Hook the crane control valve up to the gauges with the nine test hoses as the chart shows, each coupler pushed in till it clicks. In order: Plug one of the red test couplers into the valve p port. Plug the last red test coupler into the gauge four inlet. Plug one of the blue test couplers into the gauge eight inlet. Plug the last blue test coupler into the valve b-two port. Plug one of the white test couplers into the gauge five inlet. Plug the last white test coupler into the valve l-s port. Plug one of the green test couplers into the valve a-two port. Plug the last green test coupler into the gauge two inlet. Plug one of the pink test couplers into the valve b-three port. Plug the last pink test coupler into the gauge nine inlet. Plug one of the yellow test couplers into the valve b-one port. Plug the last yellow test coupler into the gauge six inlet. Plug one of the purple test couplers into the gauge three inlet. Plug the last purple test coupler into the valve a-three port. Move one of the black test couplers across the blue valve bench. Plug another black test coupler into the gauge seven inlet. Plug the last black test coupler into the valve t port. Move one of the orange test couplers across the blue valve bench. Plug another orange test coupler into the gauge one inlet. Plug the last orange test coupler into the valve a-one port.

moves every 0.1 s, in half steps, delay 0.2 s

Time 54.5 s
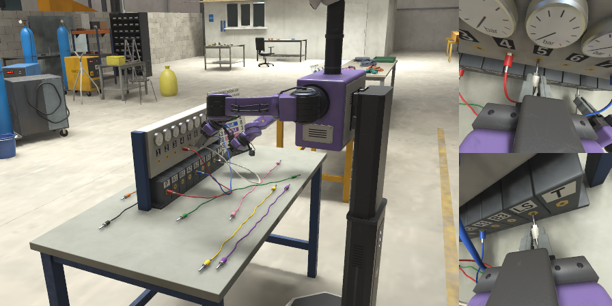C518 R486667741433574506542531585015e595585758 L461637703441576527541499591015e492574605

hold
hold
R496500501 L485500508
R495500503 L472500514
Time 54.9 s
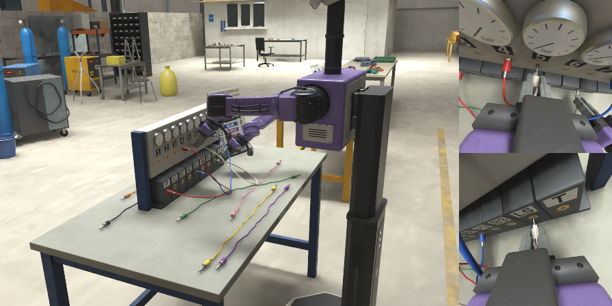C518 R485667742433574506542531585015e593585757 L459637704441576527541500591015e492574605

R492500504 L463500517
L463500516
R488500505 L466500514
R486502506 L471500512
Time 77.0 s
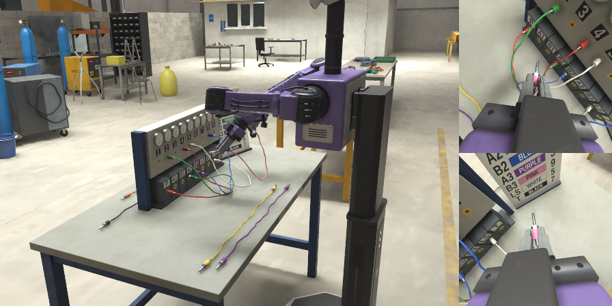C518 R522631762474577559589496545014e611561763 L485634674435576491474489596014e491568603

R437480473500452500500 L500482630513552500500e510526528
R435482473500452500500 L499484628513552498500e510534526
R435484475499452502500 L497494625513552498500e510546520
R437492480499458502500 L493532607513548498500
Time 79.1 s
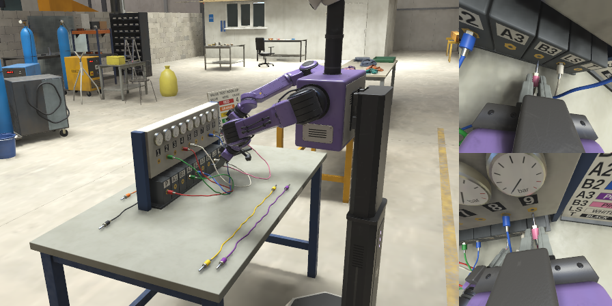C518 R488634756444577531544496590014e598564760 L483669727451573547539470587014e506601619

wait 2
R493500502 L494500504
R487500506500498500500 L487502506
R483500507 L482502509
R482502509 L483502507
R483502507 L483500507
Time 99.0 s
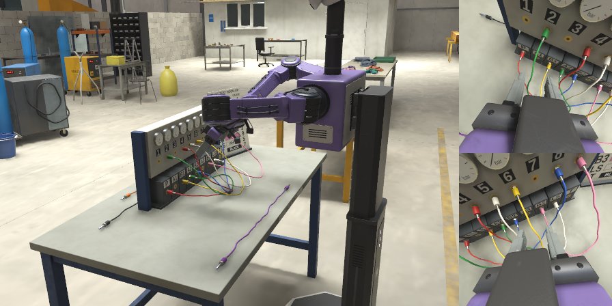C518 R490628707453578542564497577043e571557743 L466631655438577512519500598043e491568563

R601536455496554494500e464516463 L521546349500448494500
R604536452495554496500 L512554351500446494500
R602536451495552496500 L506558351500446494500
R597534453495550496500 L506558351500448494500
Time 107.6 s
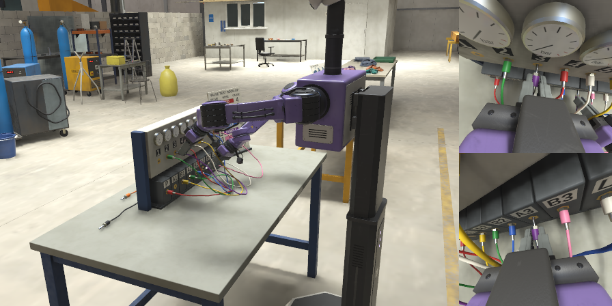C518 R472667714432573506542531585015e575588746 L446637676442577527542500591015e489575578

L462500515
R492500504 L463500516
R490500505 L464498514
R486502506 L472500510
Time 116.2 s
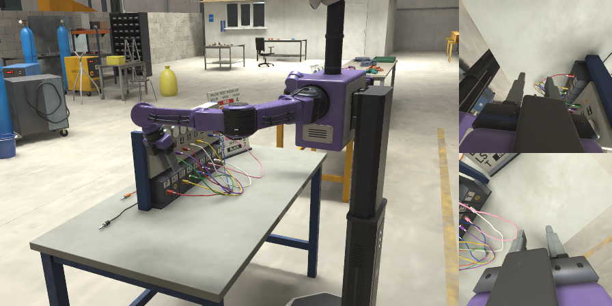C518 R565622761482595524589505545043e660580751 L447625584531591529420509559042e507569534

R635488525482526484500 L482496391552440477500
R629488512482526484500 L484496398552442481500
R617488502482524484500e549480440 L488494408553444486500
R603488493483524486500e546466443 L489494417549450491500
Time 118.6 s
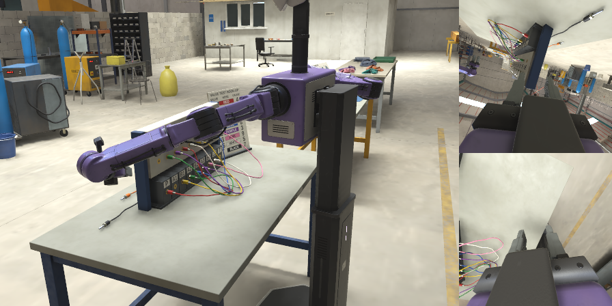C518 R591619779505600506599494510043e664581732 L409624574510543590401513505042e482575548

B532500491
B516500494
hold
hold
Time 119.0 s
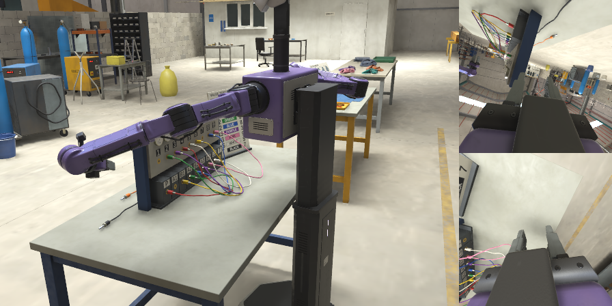C518 R579620790506600505600494506043e651581739 L389625591514543589401513509042e463575562

hold
hold
hold
hold
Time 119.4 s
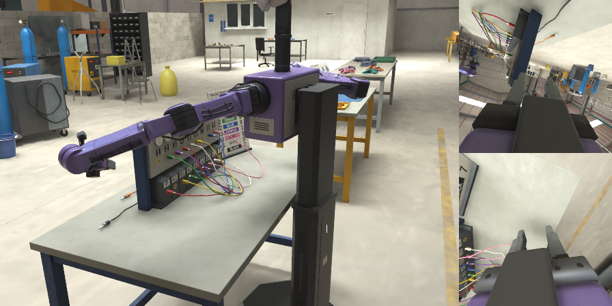C518 R580619789505600506600495506043e650581740 L391624590513543589401512508042e462575562

hold
hold
hold
hold
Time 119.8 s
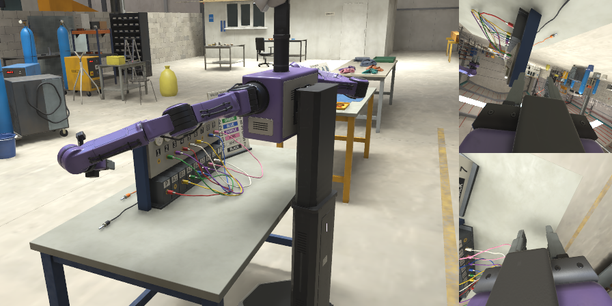C518 R579619790505600505600494506043e650581740 L390624591513543589401513509042e462575562

hold
R500498515 L496516505489504503500
R501498523 L493536510475510505500
R500498519 L487566521457516509500
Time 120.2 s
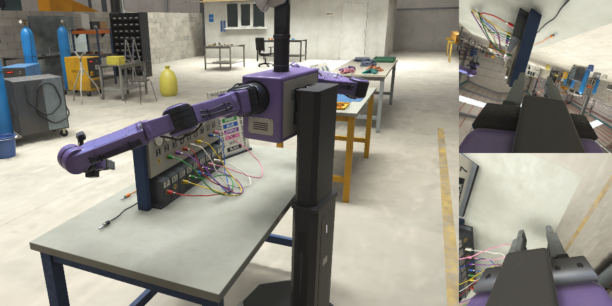C518 R580619790505600505600494506043e650581739 L390624591513543589401513509042e462575562

R498500506 L482590530443522513500
R499500497 L478606535433524518500
L477612532427526523500
L476614530426524527500
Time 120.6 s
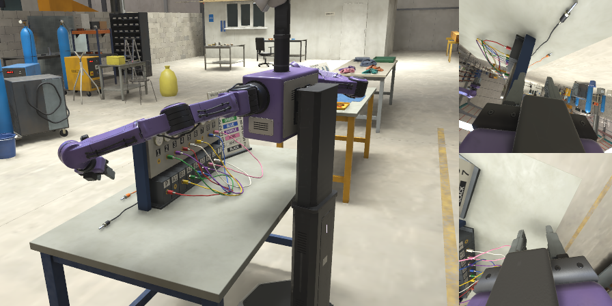C518 R580619792505600505600494506043e650581741 L388637594519567572402510516042e460575565

R502500501 L478614531426524529500
R501502504 L477612532429522530500
R500502506 L479604533436520530500
R499502496 L483586526450516526500
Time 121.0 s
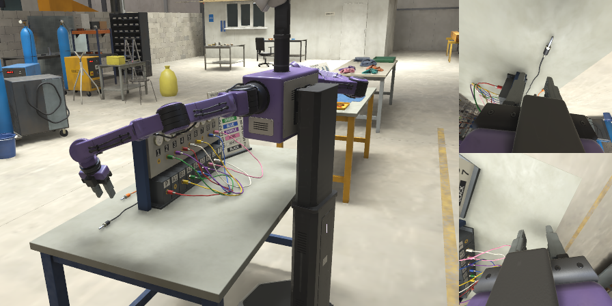C518 R580619792505600505600494506043e650581741 L383657599514594532404505528042e456575569

R500500481 L490562518464510520500
R500500479 L496534507479506512500
hold
R501500496
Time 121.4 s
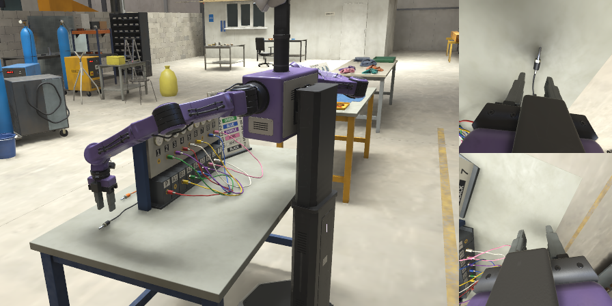C518 R580619791505600505600494506043e650581741 L380671604502600502407501536042e452577576

L500500500
hold
hold
hold
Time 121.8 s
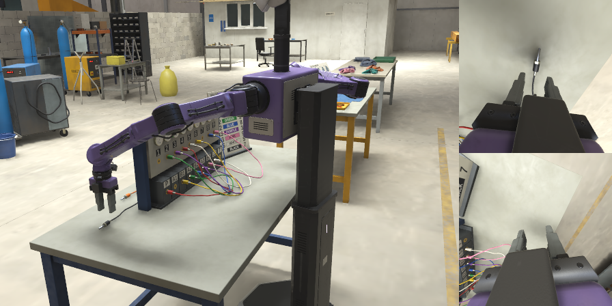C518 R580619790505600505600494506043e650581740 L380672604500600500407500537042e451577576

hold
hold
hold
L501502498
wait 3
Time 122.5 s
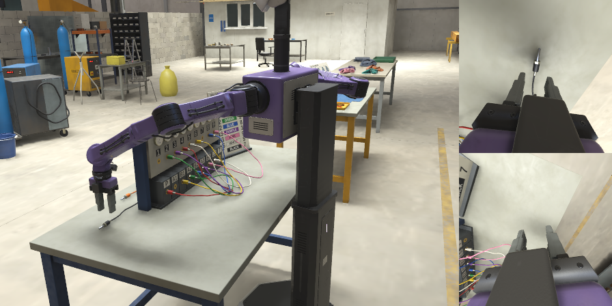C518 R580619790505600505600494506043e650581740 L380672603500600500407500537042e451577576

R499498510 L499516496500498500492
R500498521 L499534491500496500500
L497552489500494500500
R500500506 L497558491500494500500
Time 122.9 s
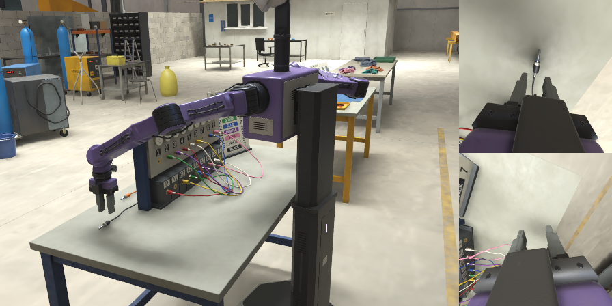C518 R580619790505600505600494506043e650581740 L380674603500600500407500537034e451578576

R499502489 L496554492
R500502481 L499542497
R501502484 L498524499
R501500492 L500510500
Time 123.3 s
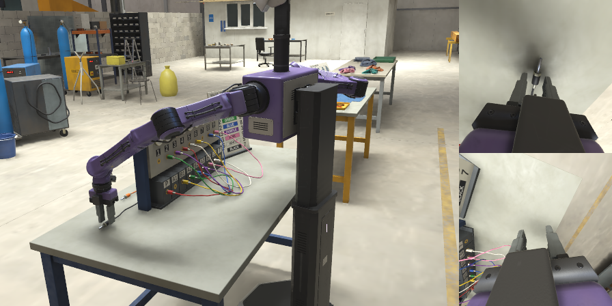C518 R580619792505600505600494506043e650581741 L379683601501600500406501534034e449582581

R501500498
hold
hold
L500500500500500500466
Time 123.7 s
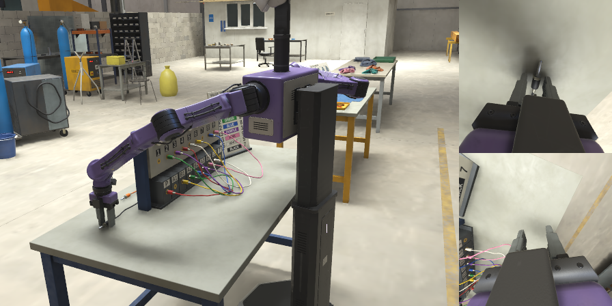C518 R580619790505600505600494506043e650581740 L379686601500600500406500534034e449584582

hold
hold
hold
hold
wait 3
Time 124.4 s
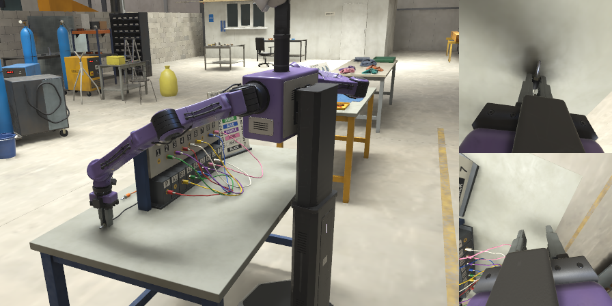C518 R580619790505600505600494506043e650581740 L379686601500600500406500534015e449584582

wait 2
R501498511 L495482488
R500498519 L491462476
R501498517 L483428461500496500500
R500500506 L484404453500492500500
L498388449500482500500
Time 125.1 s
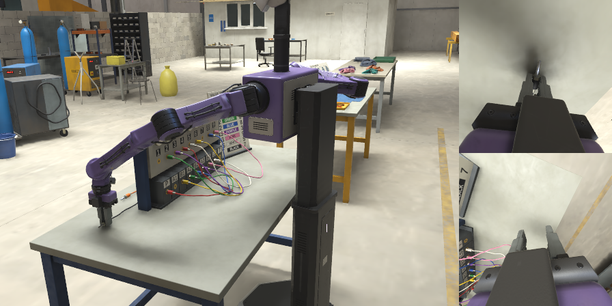C518 R580619791505600505600494506043e650581741 L379683599500600500406500534015e449582581

L525392449500474500500
L567422450498468499500
L604456452499468497500
L629480451501470498500
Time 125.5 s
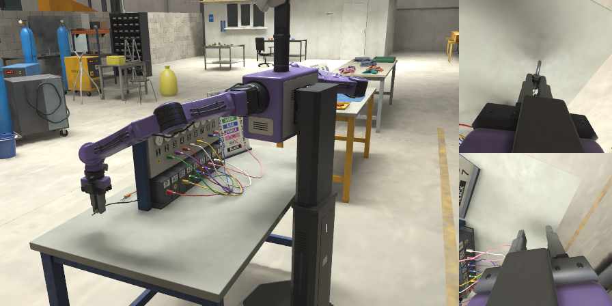C518 R579619792505600505600494506043e650580741 L378665590500600500403500525015e455575571

L637488452501470498500e623500411
L639488452501470498500e625492425
L637488452501470498500e628488440
L633486452501472498500
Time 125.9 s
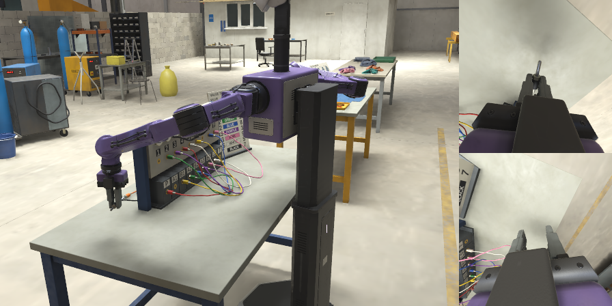C518 R579619792505600505600494506043e650580741 L399659581499600500400499506015e474574553

R500500500 L621486457501474498500
R501500490 L597490466499480497500
R501502484 L569494476499486497500
R499500485 L536498486
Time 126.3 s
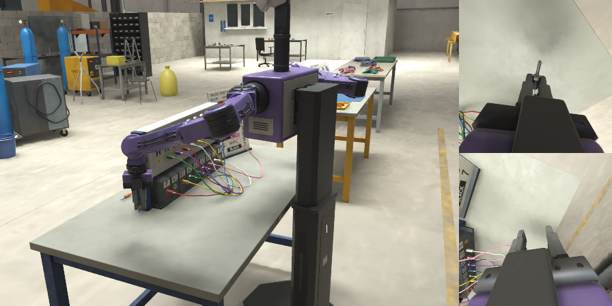C518 R580619792505600505600494506043e650580741 L423656572499600500401499488015e498572543

R498500493 L514500494501496498500
L503502499
hold
hold
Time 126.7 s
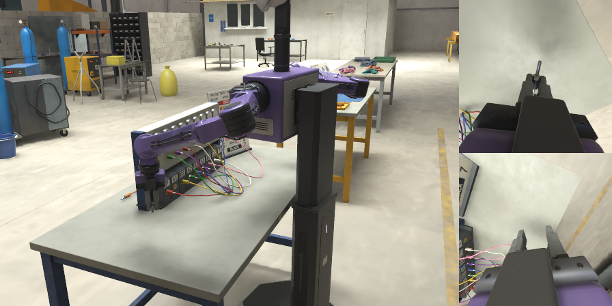C518 R580619789505600505600494506043e650581740 L432655569500600499402500482015e507571542

hold
B494500501
B484500501
B471500503
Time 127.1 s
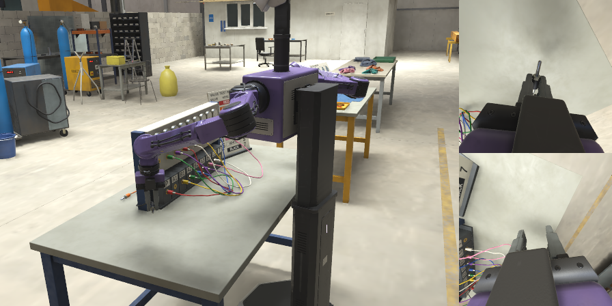C518 R580619790505600505600494506043e650581740 L432656569501600500402500481015e507571542

R508498494 B460500504
B450500506
B443500506
B437499507
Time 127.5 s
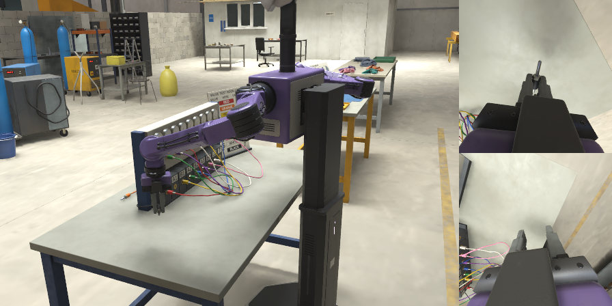C518 R587619784506600505600494507043e658581734 L440656563501600499402501481015e516571536

B432499507
B430499506
L503498499 B431500504
B433500505
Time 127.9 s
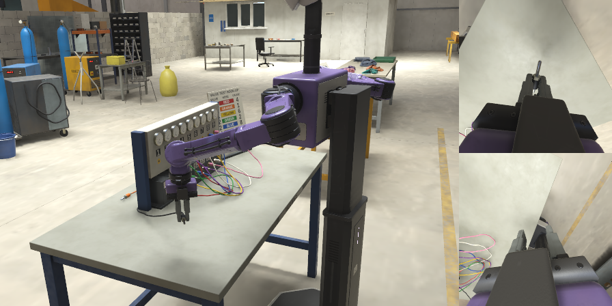C518 R606619770505600505599494509043e678581722 L463656546501600500402501479015e539571521

B438500505
B445500506
B454500504
B464500504
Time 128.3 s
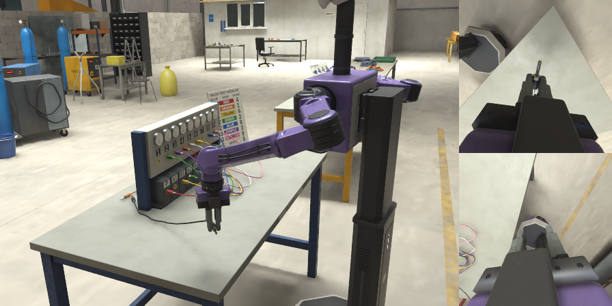C518 R628619755505600506599495510043e700581708 L488655529500600500403500478015e564571506

B476500502
B488500501
hold
hold
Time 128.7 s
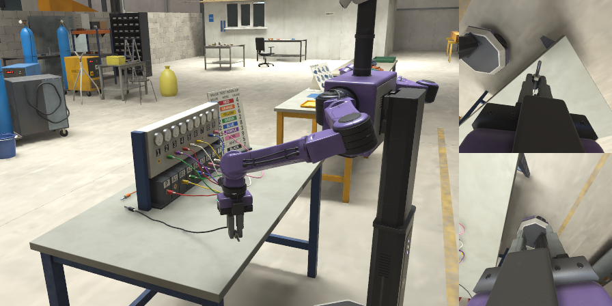C518 R640619747505600506599495511043e712581701 L503655519500600500403500477015e578571497

hold
hold
hold
hold
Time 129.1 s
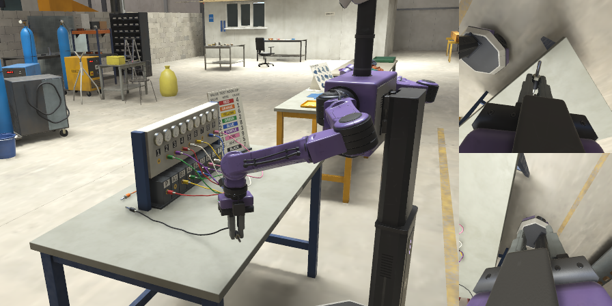C518 R639619747505600506599494511043e713581700 L503656520501600500403501477015e579571496

hold
hold
hold
hold
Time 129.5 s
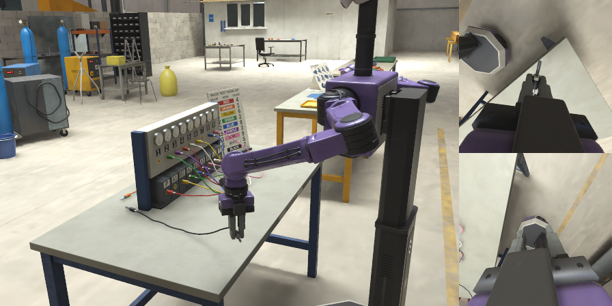C518 R640619747505600506599494511043e713581700 L503656519500600500403500477015e579571496

hold
hold
hold
hold
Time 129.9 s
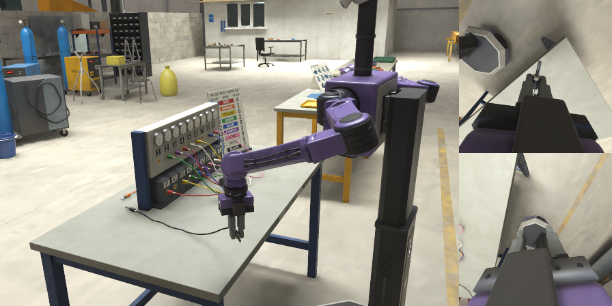C518 R640619747505600506599494511043e713581700 L503656519500600500403500477015e579571496

hold
hold
hold
L508480496500496500500
L516454490500490500500
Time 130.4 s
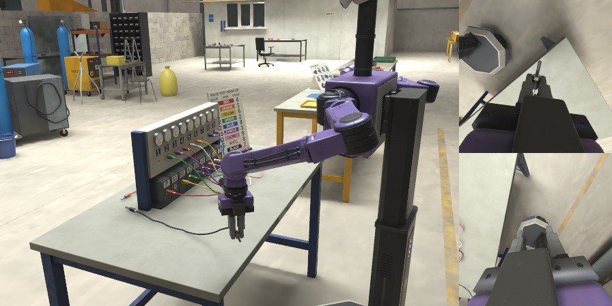C518 R640619747505600506599494511043e713581700 L503656519501600500403500477015e579571496

L527418481500482500500
L537394476500476500500
L545374472501472498500
L549366472501470498500
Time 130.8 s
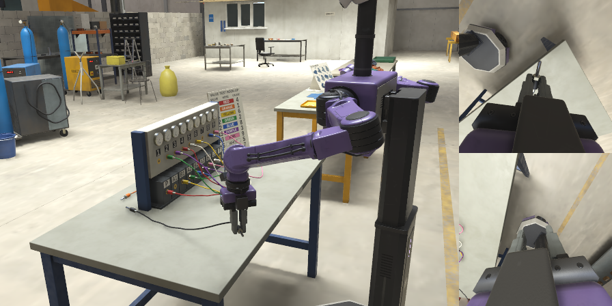C518 R640619747505600506599494511043e713581700 L505649518500600500404500471015e584569496

L547366471501470498500
L543376472501472498500
L535402478501478498500
L523432488501484498500
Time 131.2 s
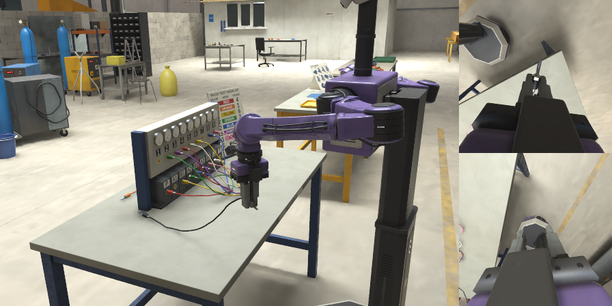C518 R640619747505600506599494511043e713581700 L514625512500600500411500455015e597564498

L508466513499486497500
L497492543497482497500
L488512584497474497500
L483520617497466497500e433514485
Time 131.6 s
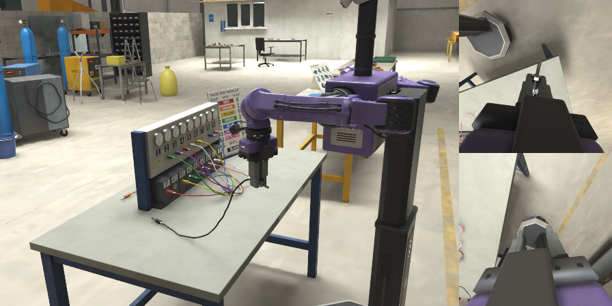C518 R640619747505600506599494511043e713581700 L519611510500600500417500444015e602560500

L482524639496460494500
L482524648496458494500
L481526651496456494500
L479524649497456495500
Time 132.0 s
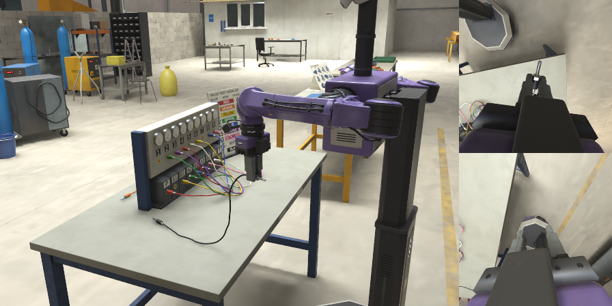C518 R640619747505600506599494511043e713581700 L517613525503600498427500432015e592562498

L483526652497456495500
L486526653499456496500
L497530654499456496500
L505532653501456496500
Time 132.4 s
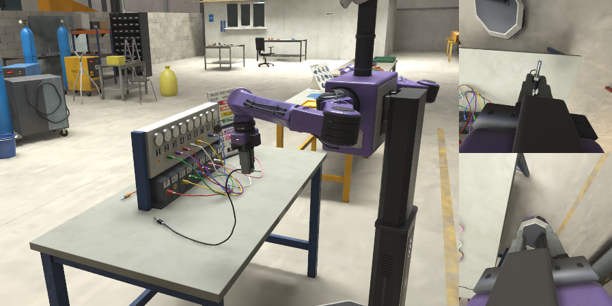C518 R640619747505600506599494511043e713581700 L515618556508600496451500413015e566567498

L517540650501456498500
L527544645502456501500
L541550641503458503500
L548554637503460505500e412530598
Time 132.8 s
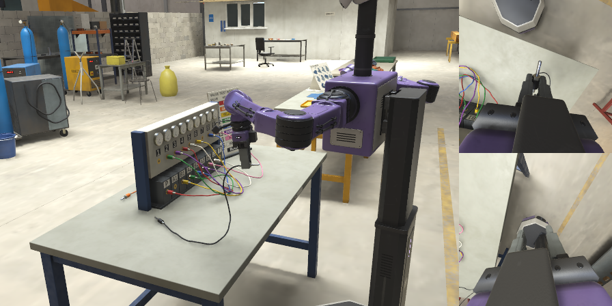C518 R640619747505600506599494511043e713581700 L515623580512599497474500403015e540570510

L556558634503462505500e418540604
L557564630503462505500
L554572625502464507500
L554578620502468507500
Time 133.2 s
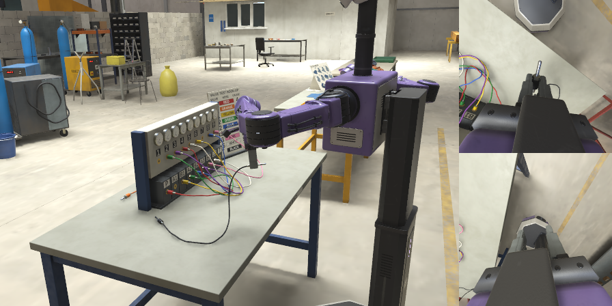C518 R640619747505600506599494511043e713580700 L525634609510600500503499400015e522575527

L551588615502470507500
L549596610502472507500
L545604603500474506500e501576620
L542608598500476506500
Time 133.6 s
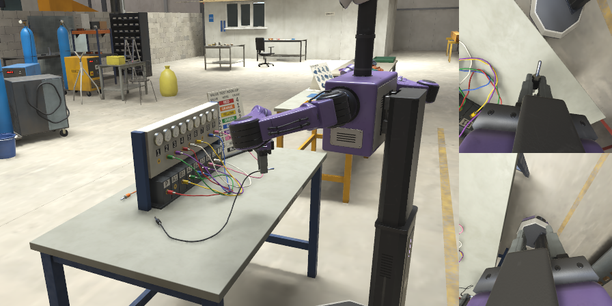C518 R640619747505600506599494511043e713581700 L534646629506600501521500402015e512584550

L538610590500478506500
L536604583500480506500
L529590568501482504500
L525576554501486503500
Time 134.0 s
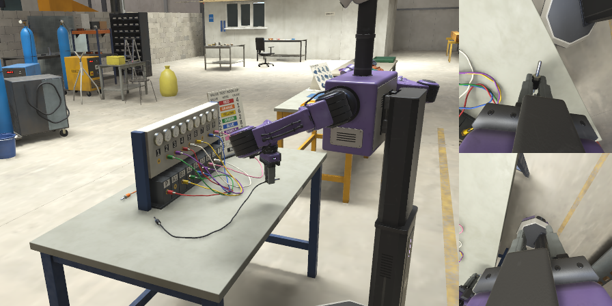C518 R640619747505600506599494511043e713580700 L543667650502600500538500408015e514597572

L517562539501488503500
L512552529502490501523
L505532516
L502516507
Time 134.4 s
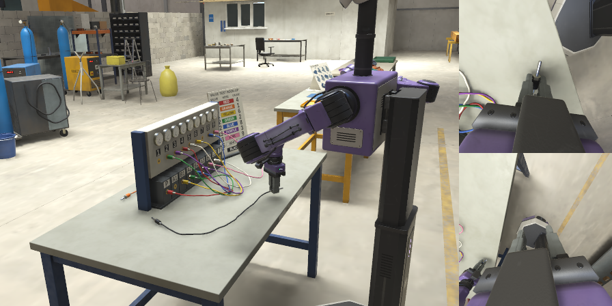C518 R640619747505600506599494511043e713580700 L548681661500600500548500412015e520606584

hold
hold
hold
hold
